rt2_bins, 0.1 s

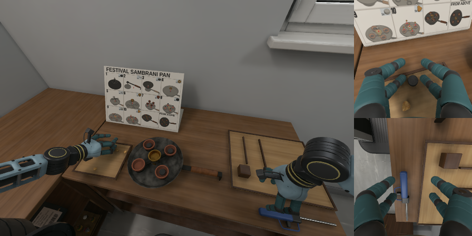R 334 -246 105, 0 0 -100, 100 4 0, 66, tips 19 -41 132, 19 41 131, -19 41 131, -19 -41 131. L 446 403 42, 81 -22 -55, -26 -97 0, 28, tips 19 22 131, 19 -22 131, -19 -22 131, -19 22 131. Base. Head 12 45. Camera 131 18 584, 69 15 -71, 21 -98 0

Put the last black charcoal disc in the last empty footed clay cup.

0 128 128 128 128 128 128 105 128 128 128 128 128 128 128 128 128 128 128 128 128 129 128 128 128 128 191 128 128 128 128 128 128 128 128 128 128 128 128 128 128 128 128 128
